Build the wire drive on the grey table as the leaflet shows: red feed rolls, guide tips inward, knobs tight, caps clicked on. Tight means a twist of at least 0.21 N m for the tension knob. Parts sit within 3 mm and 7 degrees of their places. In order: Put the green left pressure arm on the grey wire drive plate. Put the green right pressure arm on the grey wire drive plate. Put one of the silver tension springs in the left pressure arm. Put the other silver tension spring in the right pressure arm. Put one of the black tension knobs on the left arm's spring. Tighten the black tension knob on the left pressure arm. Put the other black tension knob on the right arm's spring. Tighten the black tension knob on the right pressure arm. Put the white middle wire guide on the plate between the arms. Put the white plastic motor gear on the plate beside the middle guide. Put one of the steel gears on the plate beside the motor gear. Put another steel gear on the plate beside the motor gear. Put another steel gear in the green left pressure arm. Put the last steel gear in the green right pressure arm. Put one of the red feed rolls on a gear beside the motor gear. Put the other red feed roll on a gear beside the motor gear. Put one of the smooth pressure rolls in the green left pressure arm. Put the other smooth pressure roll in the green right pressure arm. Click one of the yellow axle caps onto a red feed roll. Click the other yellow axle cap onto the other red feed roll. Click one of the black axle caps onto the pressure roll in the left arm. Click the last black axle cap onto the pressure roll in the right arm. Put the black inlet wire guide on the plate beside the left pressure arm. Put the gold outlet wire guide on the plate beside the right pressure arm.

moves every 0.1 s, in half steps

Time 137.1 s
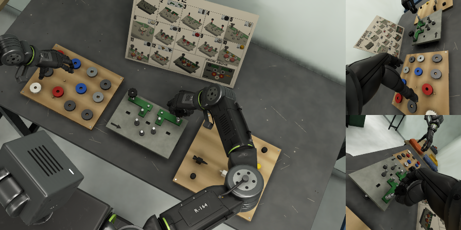C568 R531817375498600501404498529023t513521604i520557605m506558605r491535547l482535543e563753300 L430812404500600500405500470081t513510603i518411604m503410605r489410602l476412586e344753361

R501504497
Re497496505
R499500498
hold
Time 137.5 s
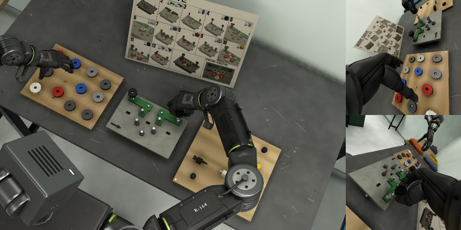C568 R531817375498600501404498529023t513521604i520557605m506558605r491535547l482535543e563752300 L430812404500600500405500470081t513510603i518411604m503410605r489410602l476412586e344753361

hold
hold
R501502496
R503508495
R502512493499500503500
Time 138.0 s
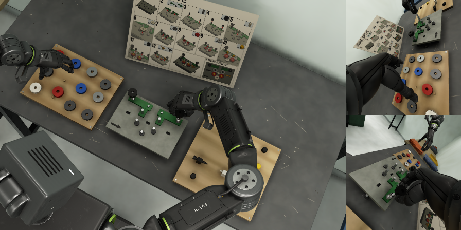C568 R531818375498600501404498529023t513521604i520557605m506558605r491535547l482535543e563753300 L430812404500600500405500470081t513510603i518411604m503410605r489410602l476412586e344753361

R501512496
R499512496
R499512498500500500500
R499512498
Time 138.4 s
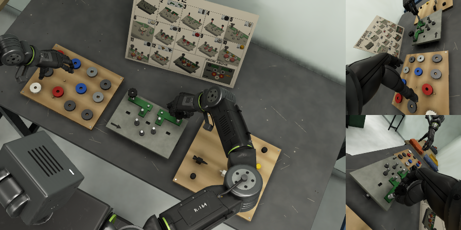C568 R531820375497600500404497529023t513521604i520557605m506558605r491535547l482535543e563754300 L430812404500600500405500470081t513510603i518411604m503410605r489410602l476412586e344753361

R501512497
R501512496
R501512496
R499510498
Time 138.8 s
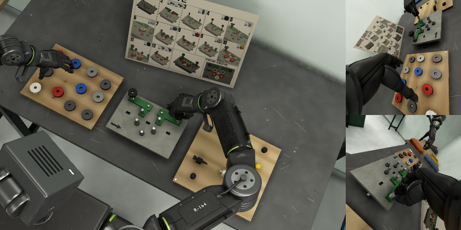C568 R531822374497600500404497529023t513521604i520557605m506558605r491535547l482535543e562755300 L430812404500600500405500470081t513510603i518411604m503410605r489410602l476412586e344753361

hold
hold
hold
R501500497499540498500e514484477
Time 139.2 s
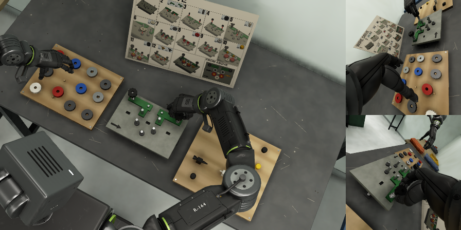C568 R531823375497600501404497529023t513521604i520557605m506558605r491535547l482535543e562756301 L430812404500600500405500470081t513510603i518411604m503410605r489410602l476412586e344753361

R501502496497582499500
R501500496497612499500e527442452 Le504498505
R501502496498618501500e512412477
R501500496499598503500
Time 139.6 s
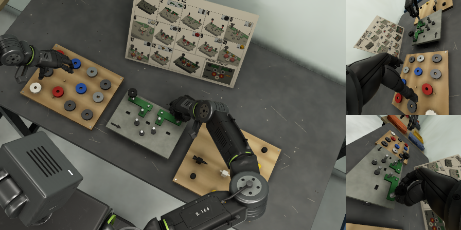C568 R531823375499600500431499572023t513522604i520557605m506558605r491535547l482535543e566748295 L429812404500600500405500470081t513510603i518411604m503410605r489410602l476412586e344753362

R499500496501572504500
R501500496501552502500e463406543
R500500494499542503500e463424541
R498502494498538501500e481464521
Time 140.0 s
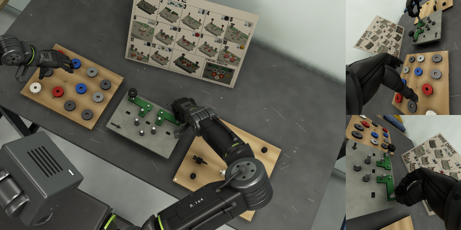C568 R531823375498600501462498592023t513521604i520557605m506558605r491535547l482535543e561732300 L430812404500600500405500470081t513510603i518411604m503410605r489410602l476412586e344753362

R498502494498536501500
R500502494498542501500
R500502494498566501500e535592458
R503500495498596501500
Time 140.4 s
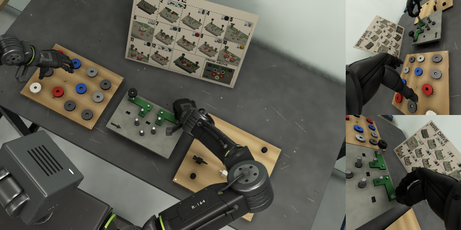C568 R530823374497600500480499598023t511522604i520557605m506559605r491535547l482535543e564737296 L430812404500600500405500470081t513510603i518411604m503410605r489410602l476412586e344753362

R503500495498618501500t504511498m499491498r500501500
R503498497500622500500t503508498i500495499m499493498
R501500496500590500500t500502500i500498500m500497500r500501500e482528537
Rt498499500i499500500m501501500r500499500
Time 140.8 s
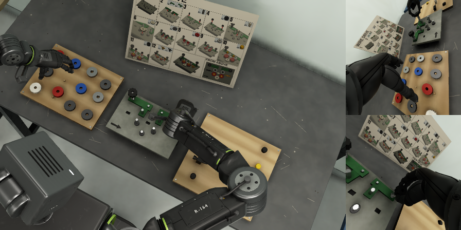C568 R531823375497600501546501589024t513522604i521558605m505559605r491536547l482535543e564748298 L429812404500600500405500469081t513510603i518411604m503410605r489410602l476412586e344753361

Rt498499500i499501500m501502500r500499500
Rt499498500i499502500m500502500
R501500496t500498500i500502500m500502500
Rt500495500i500504500m500504500r500500501l500500501
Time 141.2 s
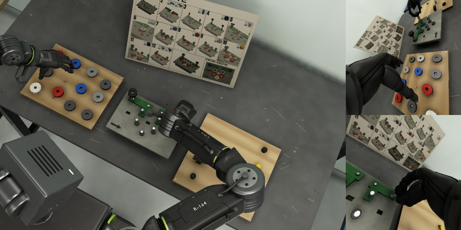C568 R531823374497600501553501585029t511520604i520561605m506562605r491535547l482535543e563748299 L430812404500600500405500470081t513510603i518411604m503410605r489410602l476412586e344752362

Rt501495500i500504500l500499503
Rm500501500r500499505l500498505
Rt501498500r500499503l500500503
R499498496499500498500r500498503l501500502
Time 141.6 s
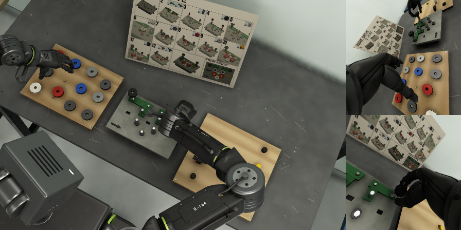C568 R531823374497600501553501585037t512515604i520565605m506565605r492534551l481533547e563748299 L430812404500600500405500470081t513510603i518411604m503410605r489410602l476412586e344752362

R492500488499500496500t501499500r500499503l501500501
R487500479498498494500l500500501
R501500470501488496500l500500501
R518500463499476498500m499499500r500500502l500500501
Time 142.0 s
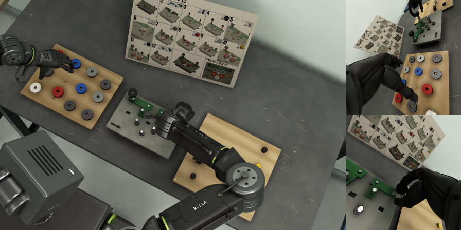C568 R530823372499600500551500586041t513514604i521568606m506568606r492533554l482533548e564748299 L430812404500600500405500470081t513510603i518411604m503410605r489410602l476412586e344752362

R527502458499466498500i499496500m499496499l500500501
R526500456500462500500i498493500m499496499r500501501l500500501
R512500458500460500500i498488499
R495502466500460500500i499485499
